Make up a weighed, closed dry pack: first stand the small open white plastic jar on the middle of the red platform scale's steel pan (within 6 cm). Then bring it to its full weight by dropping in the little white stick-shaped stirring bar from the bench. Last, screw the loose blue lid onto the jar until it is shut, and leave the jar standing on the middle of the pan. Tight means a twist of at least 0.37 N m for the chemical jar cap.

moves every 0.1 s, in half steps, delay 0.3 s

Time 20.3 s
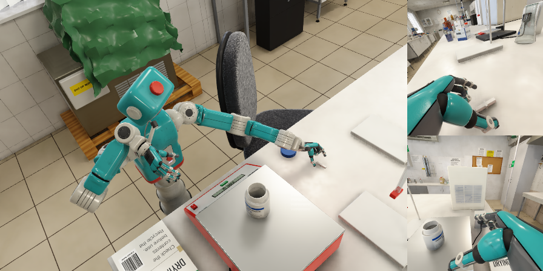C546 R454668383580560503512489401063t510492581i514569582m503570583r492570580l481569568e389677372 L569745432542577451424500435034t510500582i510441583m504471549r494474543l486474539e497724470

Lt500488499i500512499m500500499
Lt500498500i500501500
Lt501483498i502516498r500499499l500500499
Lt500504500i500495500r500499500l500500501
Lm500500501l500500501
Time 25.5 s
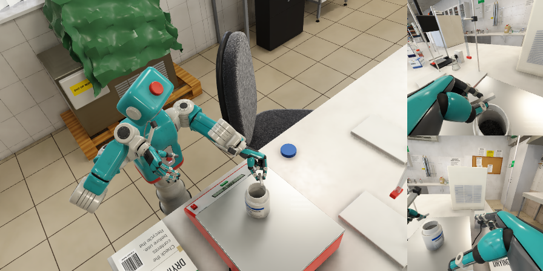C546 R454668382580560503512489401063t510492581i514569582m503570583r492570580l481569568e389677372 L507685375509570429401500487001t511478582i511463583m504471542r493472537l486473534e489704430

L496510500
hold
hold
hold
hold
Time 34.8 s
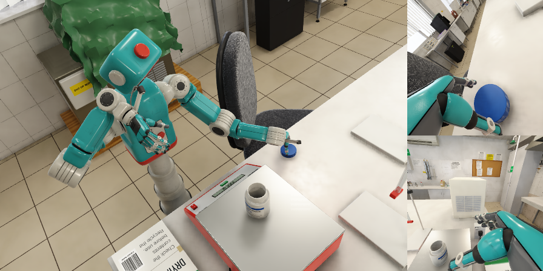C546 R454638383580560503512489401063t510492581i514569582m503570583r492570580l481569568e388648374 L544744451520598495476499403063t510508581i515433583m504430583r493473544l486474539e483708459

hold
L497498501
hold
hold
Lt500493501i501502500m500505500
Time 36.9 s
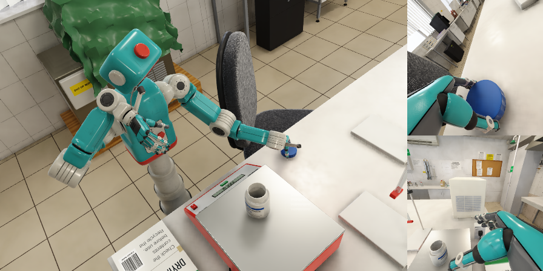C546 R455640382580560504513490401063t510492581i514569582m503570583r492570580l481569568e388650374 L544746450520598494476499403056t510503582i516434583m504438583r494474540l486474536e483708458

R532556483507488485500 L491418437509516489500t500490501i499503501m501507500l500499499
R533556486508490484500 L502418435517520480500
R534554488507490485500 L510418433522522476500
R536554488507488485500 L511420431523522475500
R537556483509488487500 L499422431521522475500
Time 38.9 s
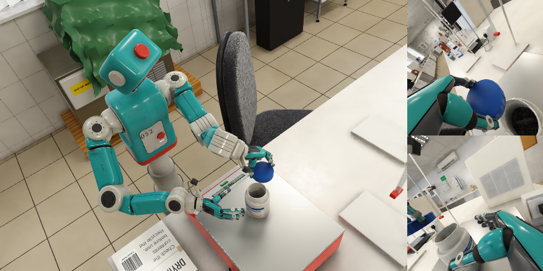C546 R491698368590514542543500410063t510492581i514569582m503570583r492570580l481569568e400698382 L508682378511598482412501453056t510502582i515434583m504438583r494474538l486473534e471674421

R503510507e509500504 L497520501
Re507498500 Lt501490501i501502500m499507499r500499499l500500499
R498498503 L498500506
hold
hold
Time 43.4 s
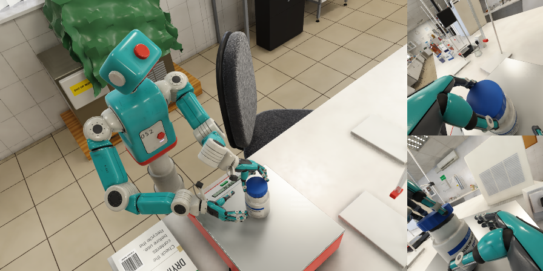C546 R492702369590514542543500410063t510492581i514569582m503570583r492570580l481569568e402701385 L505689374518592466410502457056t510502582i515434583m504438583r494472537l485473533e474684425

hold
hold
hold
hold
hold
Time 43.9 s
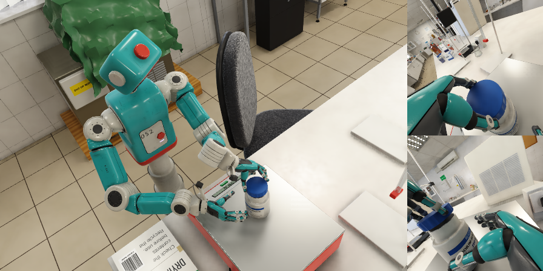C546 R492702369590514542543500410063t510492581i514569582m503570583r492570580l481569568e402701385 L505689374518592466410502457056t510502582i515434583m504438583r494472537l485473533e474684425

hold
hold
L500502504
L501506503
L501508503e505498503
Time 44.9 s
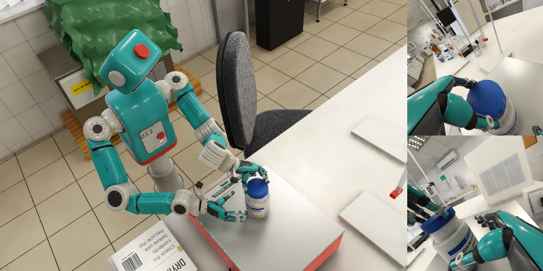C546 R492702369590514542543500409063t510492581i514569582m503570583r492570580l481569568e402701385 L506691374519592466410502457056t511502582i515434583m504438583r494472537l485473533e475685426

hold
hold
hold
hold
R498498503
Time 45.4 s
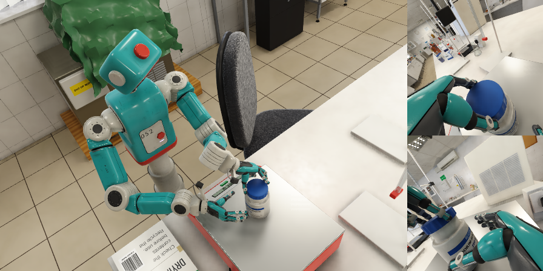C546 R493702369590514542543500410063t510492581i514569582m503570583r492570580l481569568e402701385 L506691374518592466410502457056t509502582i516435583m504439583r494472537l485473533e475685426

Lt501490501i499501500
hold
hold
hold
hold
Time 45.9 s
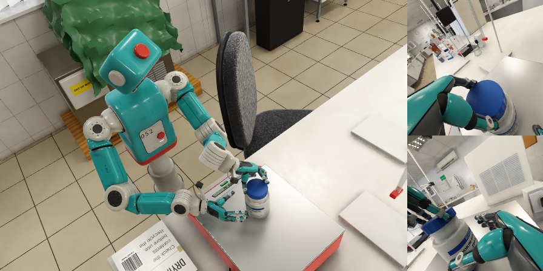C546 R492702369590514542543500410063t510492581i514569582m503570583r492570580l481569568e402701385 L506691374518592466410502457056t510502582i516435583m504439583r494472537l485473533e475685426

hold
hold
hold
hold
hold
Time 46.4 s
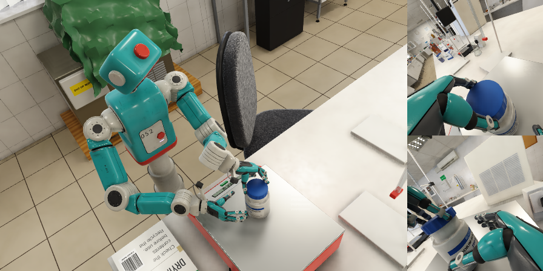C546 R492702369590514542543500410063t510492581i514569582m503570583r492570580l481569568e402701385 L506691374518592466410502457056t510502582i515435583m504439583r494472537l485473533e475685426

hold
hold
hold
hold
hold
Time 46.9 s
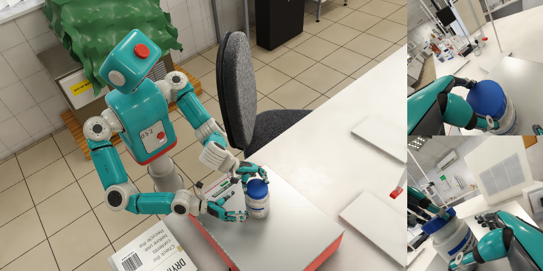C546 R492702369590514542543500410063t510492581i514569582m503570583r492570580l481569568e402701385 L506691374518592466410502457056t510502582i515435583m504439583r494472537l485473533e475685426

hold
hold
hold
hold
hold
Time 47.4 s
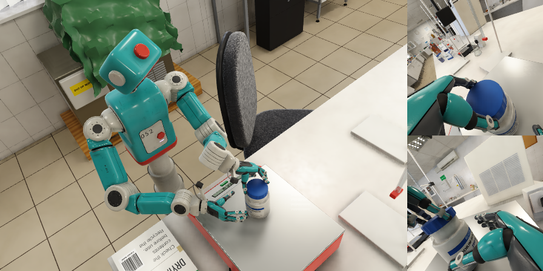C546 R492702369590514542543500410063t510492581i514569582m503570583r492570580l481569568e402701385 L506691374518592466410502457056t510502582i515434583m504439583r494472537l485473533e475685426

hold
hold
hold
hold
hold
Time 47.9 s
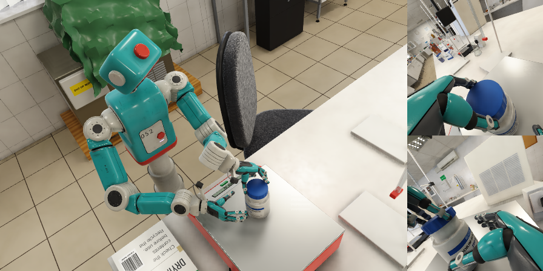C546 R492702369590514542543500410063t510492581i514569582m503570583r492570580l481569568e402701385 L506691374518592466410502457056t510502582i515434583m504439583r494472537l485473533e475685426

hold
hold
hold
hold
hold
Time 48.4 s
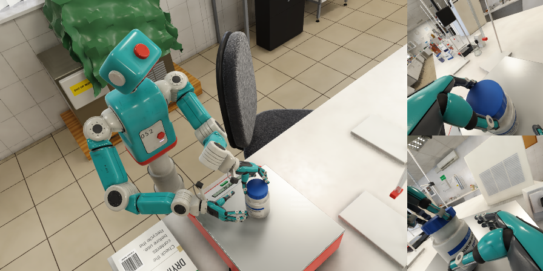C546 R492702369590514542543500410063t510492581i514569582m503570583r492570580l481569568e402701385 L506691374518592466410502457056t510502582i515434583m504439583r494472537l485473533e475685426

L496500502
L495500504501500498500
L495504504500500496500
L498506503500500496500
L498506503500500496500
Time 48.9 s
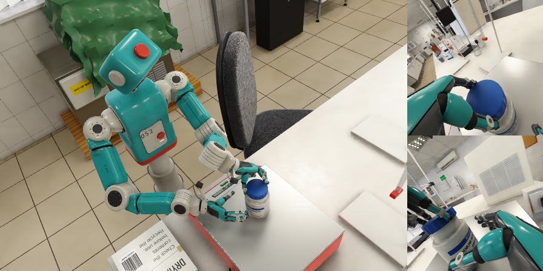C546 R492702369590514542543500410063t510492581i514569582m503570583r492570580l481569568e402701385 L505691374519592467410503457056t510502582i515434583m504439583r494472537l485473533e474685426

L498506503500500496500
L498506503500500496500
L498506503
L498504503499500497500
L498504503
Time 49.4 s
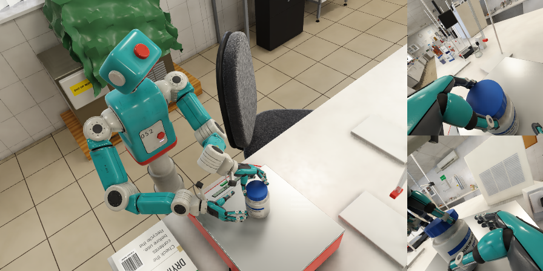C546 R492702369590514542543500410063t510492581i514569582m503570583r492570580l481569568e402701385 L505693374523592467410507457055t510502582i515434583m504438583r494472537l485473533e474687426

Lt499490501i501501501m499506500
L500500504
hold
hold
L500500504
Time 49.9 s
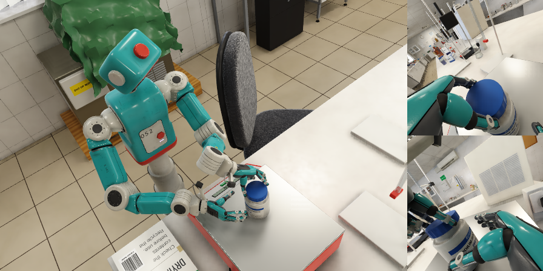C546 R492702369590514542543500410063t510492581i514569582m503570583r492570580l481569568e402701385 L505694374524591467410508457055t510502582i516434583m504438583r494472537l485473533e474688427

hold
hold
Li500503501m500507500
hold
hold
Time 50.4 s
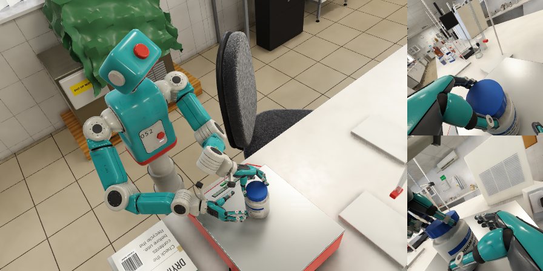C546 R492702369590514542543500410063t510492581i514569582m503570583r492570580l481569568e402701385 L505694374524591467410508457055t510502582i516434583m504438583r494472537l485473533e474688427

hold
hold
Rt500499500i500502500
Rt500495498i500507497m500504498r500502499
Rt499489494i500513493m500510495r500507496l500504498
Rt499486491i500514491m500512492r500512493l499508494
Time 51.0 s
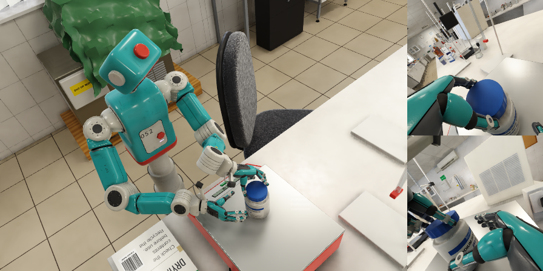C546 R492702369590514542543500410063t510492581i514570582m503570583r492570580l481569568e402701385 L505694374524591467410508457055t510502582i517434583m504439583r494472537l485473533e474688427

Rt500488491i500512491m500512492r500513492l498513489
Ri500508493m500510493l499510490
Ri500505495r500507494
Rt500499498i500503496 Li499502501
Ri500502497l499502497
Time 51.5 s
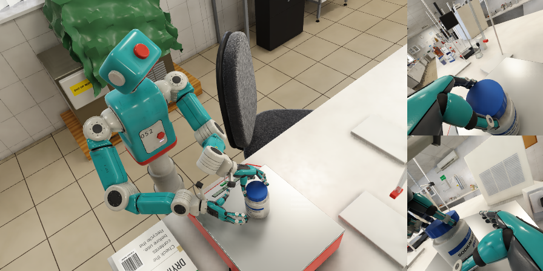C546 R492702369590514542543500410063t510476571i514584574m503585573r492584572l480579559e402701385 L505694374524591467410508457055t510502582i517434583m504439583r494472537l485473533e474688427

R500498504t500501501i500497501m500495503r500496503l500500501
R513504509t500504504i500498501r500495504
R529512514i500499500
R540514519i501502497
R544514521i501502498m500499501
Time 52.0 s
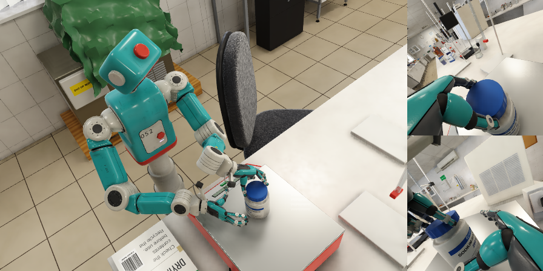C546 R494702370590514542543500410063t510477571i513582576m503584574r492585571l481580558e403701385 L505694374524591467410508457055t510502582i516434583m504439583r494472537l485473533e474688427

R538512519i500502497
R527508517
R519504512
R513502509
R507502507
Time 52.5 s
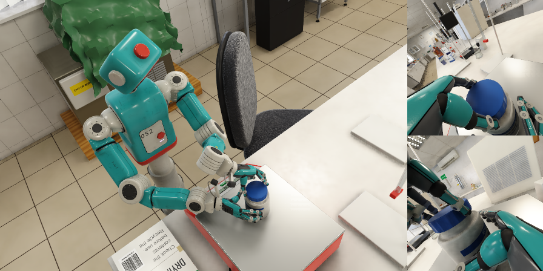C546 R504706374590514542543500410063t510480574i514582576m503583575r492583572l481580559e414700391 L505694374524591467410508457055t510502582i516434583m504439583r494472537l485473533e474688427

hold
hold
Ri501502497
Ri501502498
Ri501502498
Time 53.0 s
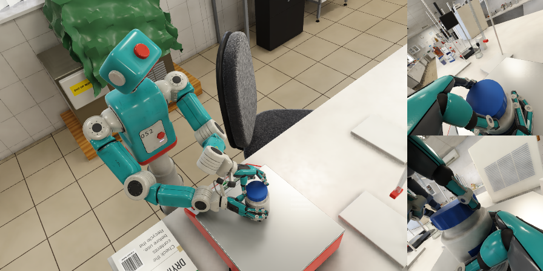C546 R507707374590514542543500410063t510480574i513582576m503582575r492583572l481580559e417699392 L505694374524591467410508457055t510502582i516434583m504439583r494472537l485473533e474688427

Ri500502498
R495498504i500502498
Ri500502498
Ri500502498
Ri500502498
Ri500502498
Ri500502498
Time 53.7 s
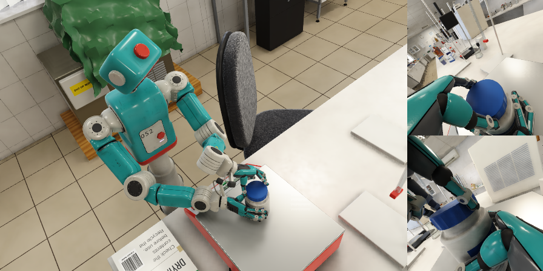C546 R506707374590514542543500409063t510480574i514582576m503582575r492583572l481580559e416699392 L505694374524591467410508457055t510502582i516434583m504439583r494472537l485473533e474688427

Ri500502498
Ri500502498
R497498505i500502498
Ri500502498
Ri500502498
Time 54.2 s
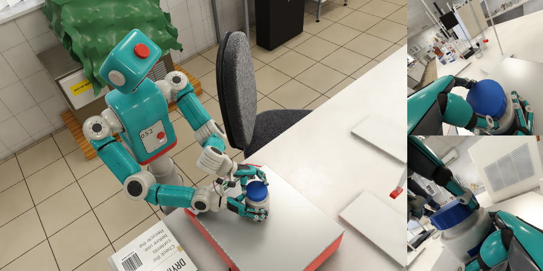C546 R506707374590514542543500410063t510480574i514581576m503582575r492583572l481580559e416699392 L505694374524591467410508457055t510502582i516434583m504439583r494472537l485473533e474688427

Ri500502498
Ri500502498
Ri500502498
Ri500502498
Ri501502498
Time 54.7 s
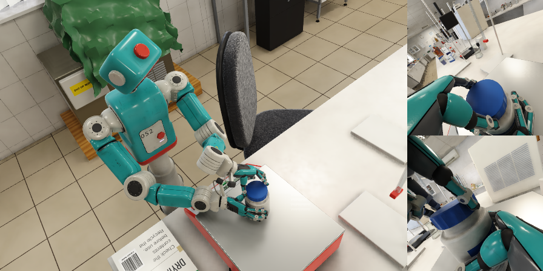C546 R506707374590514542543500410063t510480574i513581576m503582575r492583572l481580559e416699392 L505694374524591467410508457055t510502582i516434583m504439583r494472537l485473533e474688427

Ri501502498
Ri500502498
Ri500502498
Ri500502498
Ri500502498
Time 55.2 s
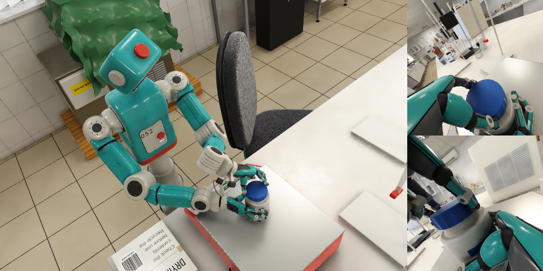C546 R506707374590514542543500410063t510480574i514581576m503582575r492583572l481580559e416699392 L505694374524591467410508457055t510502582i516434583m504439583r494472537l485473533e474688427

Ri500502498
Ri500502498
Ri500502498
Ri500502498
Ri500502498
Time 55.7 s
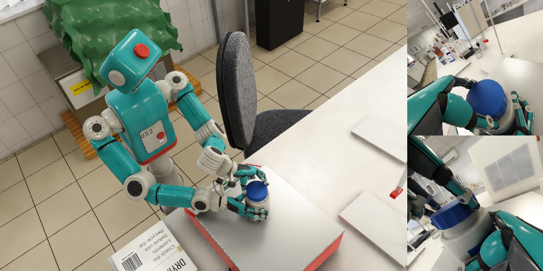C546 R506707374590514542543500410063t510480574i514581576m503582575r492583572l481580559e416699392 L505694374524591467410508457055t510502582i516434583m504439583r494472537l485473533e474688427

Ri500502498
Ri500502498
Ri500502498 Lt498490501i499502501m501506500
Ri500502498
Ri500502498
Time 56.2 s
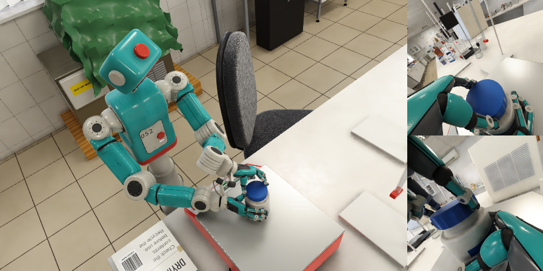C546 R506707374590514542543500410063t510480574i513581576m503582575r492583572l481580559e416699392 L505694374524591467410508457055t510502582i516434583m504439583r494472537l485473533e474688427

Ri501502498
Ri501502498
Ri500502498
Ri500502498
Ri500502498
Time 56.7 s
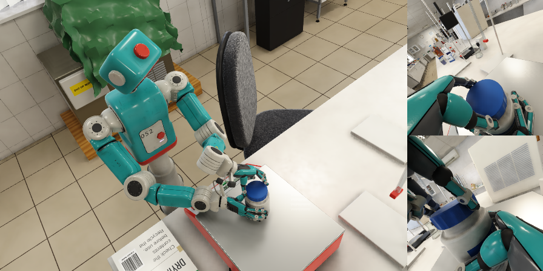C546 R506707374590514542543500410063t510480574i514581576m503582575r492583572l481580559e416699392 L505694374524591467410508457055t510502582i515434583m505439583r494472537l485473533e474688427

Ri500502498
Ri500502498
Ri500502498 Lt500490501
Ri500502498
Ri500502498
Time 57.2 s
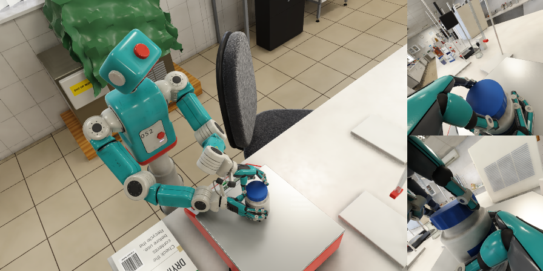C546 R506707374590514542543500410063t510480574i514581576m503582575r492583572l481580559e416699392 L505694374524591467410508457055t510502582i515434583m505439583r494472537l485473533e474688427

Ri500500499m500499501r500499501l500499501
Rt500505504i500484507m500495504r500495503l501496504
Rt500505503i500488506r500495503
Ri500492504m500494504r500495503l501496504
Rt500503501m500494503r500496503l500496503 Lt502491501m500508499
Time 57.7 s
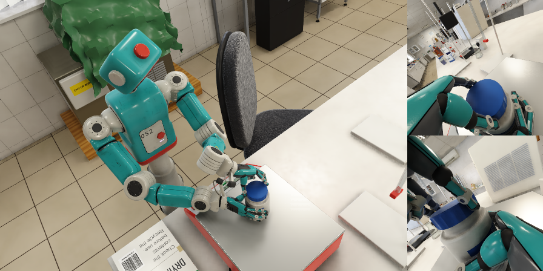C546 R506707374590514542542500409063t510481575i513578578m503581576r492582573l481578560e416699392 L505694374524591467410508457055t510502582i515434583m505438583r494472537l485473533e474688427

Rm500494503r500496503l500496503
Rt500502501m500494502r500496503l500494504
Rt500503502m500495502r500495503
Rt500503502m500495501r500494502l500496503
Rt500503502m500496500r500494501
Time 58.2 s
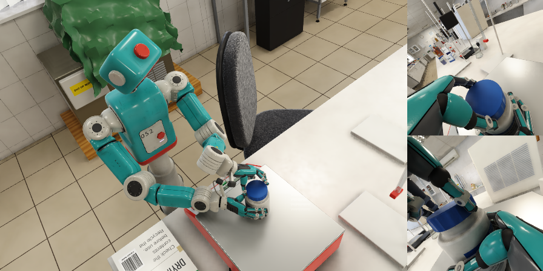C546 R506707374590514542542500409063t510486578i514574580m503572582r492574578l482571566e416699392 L505694374524591467410508457055t508501582i515434583m504438583r494472537l485473533e474688427

Rt500505502m500495500r500495500l500498501 Lt503491501m500508500
Rt500506502m500500501r500495500l500498501
Rt500503501i500495502m500499500r500495500l500496502
Rt500508502i500491503m500496500r500498501
Rt500514503i500488504m500494500r500497501l501500500
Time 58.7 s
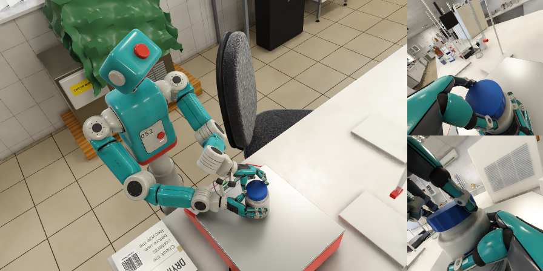C546 R506707374590514542542500409063t510490580i514574580m503568583r492567580l482567569e416699392 L505694374524591467410508457055t509501582i515434583m504438583r494472537l485473533e474688427

Rt500516503l500501500
hold
Rl500499500
Rm500494500
hold
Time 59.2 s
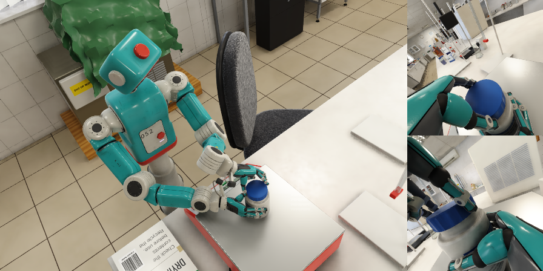C546 R506707374590514542542500409063t510492581i514572581m503567583r492567580l482566569e416699392 L505694374524591467410508457055t509501582i515434583m504438583r494472537l485473533e474688427

Rl500498501
hold
Rt500504501i501503498m500494500r500494501l499503498
Ri501503499l500504498
hold
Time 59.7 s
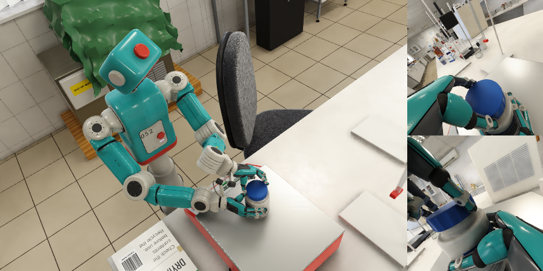C546 R506707374590514542542500409063t510491581i514572581m503567583r492567580l482565569e416699392 L505694374524591467410508457055t509501582i515434583m504438583r494472537l485473533e474688427

Rt499505501i501503499m500493500l500504498
Rl499502499
Rt499504501i501503499l499500500
Ri500503499
hold
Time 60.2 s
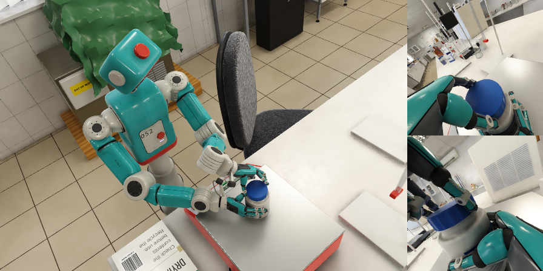C546 R506707374590514542543500409063t510492581i515577579m503567582r492567580l482570567e416699392 L505694374524591467410508457055t510501582i515434583m504438583r494472537l485473533e474688427

hold
hold
hold
R497498508
hold
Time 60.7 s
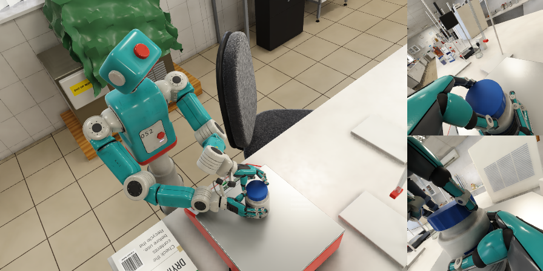C546 R506707374590514542543500409063t510491581i515578578m502567582r492567580l481569567e416699392 L505694374524591467410508457055t510501582i515434583m504438583r494472537l485473533e474688427

Ri499500500l501499501
hold
hold
Rl500501500
hold
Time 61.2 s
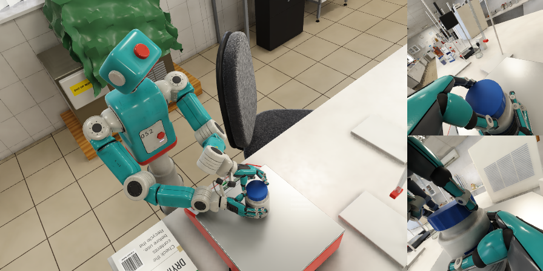C546 R506707374590514542542500409063t510491581i514578578m502567582r492567580l482568568e416699392 L505694374524591467410508457055t509501582i515434583m504438583r494472537l485473533e474688427

Rt500504501i501500500
hold
hold
hold
hold
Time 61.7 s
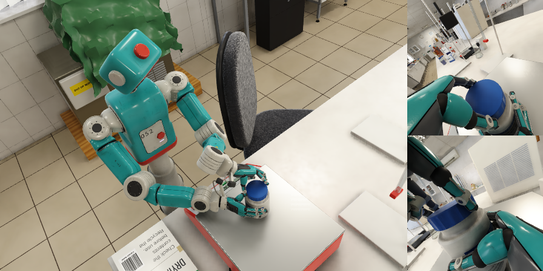C546 R506707374590514542542500409063t510492581i514577579m502567582r492567580l482568568e416699392 L505694374524591467410508457055t509501582i515434583m504438583r494472537l485473533e474688427

hold
hold
hold
hold
hold
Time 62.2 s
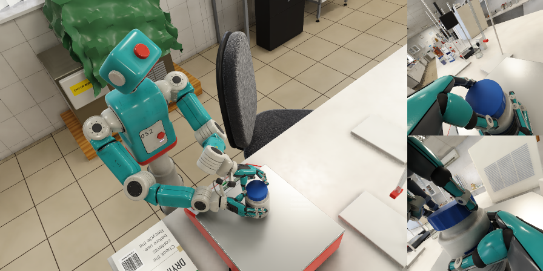C546 R506707374590514542542500409063t510492581i515577579m502567582r492567580l482568568e416699392 L505694374524591467410508457055t509501582i515434583m504438583r494472537l485473533e474688427

hold
hold
hold
hold
L499500502500504500500t502487500i501506501m499510499
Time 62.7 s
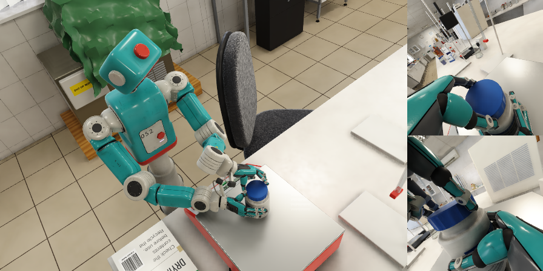C546 R506707374590514542542500409063t510492581i515577579m502567582r492567580l482568568e416699392 L505694374524591467410508457055t509501582i515434583m504438583r494472537l485473533e474688427

Rt500504501 L501500503500522500500t502485500m499511499
L502500504500542500500i500506501m500511499
Rt499504501 L504500505500552500500
L504500505500556500500
L503500502500556500500e529512533
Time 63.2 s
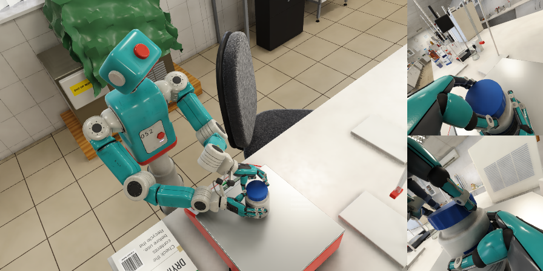C546 R506707374590514542542500409063t511492581i515577579m502567582r491567580l482568568e416699392 L505694374518591464405508471054t511501582i515434583m502439583r494472537l485473533e476690430

L503500502500554500500t498485501
L503500502499554502500
L502500501499554502500
L503500499500554500500
L503500499500554500500
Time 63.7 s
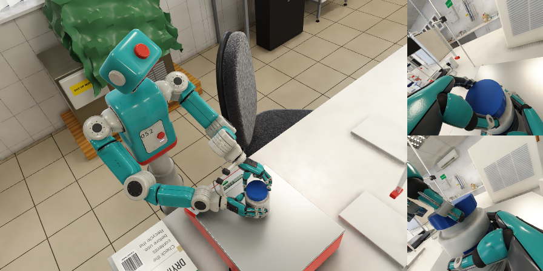C546 R506707374590514542542500409063t510492581i515577579m502567582r491567580l482568568e416699392 L506694375498592460403508522054t511501582i515435583m503439583r494472537l485473533e483694438

L501500498498554499500t498484500i501505501m501509500
L501500498498554499500
L501500498500554500500
L499500497500554500500
L498500496500554500500
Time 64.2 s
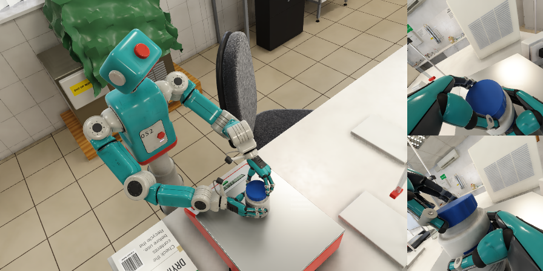C546 R506707374590514542542500409063t510492581i515577579m502567582r491567580l482568568e416699392 L506694375479591465426508566054t510502582i516435583m503439583r494472537l485473533e488693443

L499502494500554500500
L499502494500554500500
L498500496500552500500
L495500497498532499500
L493500500499512497500
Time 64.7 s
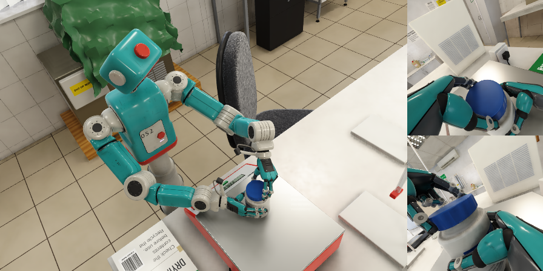C546 R506707374590514542542500409063t510492581i515577579m502567582r491567580l482568568e416699392 L507694375464591480467507594054t510502582i516436584m503440583r494472537l485473533e490685440

L493500503t497482501i500502501m501506500
hold
hold
hold
hold
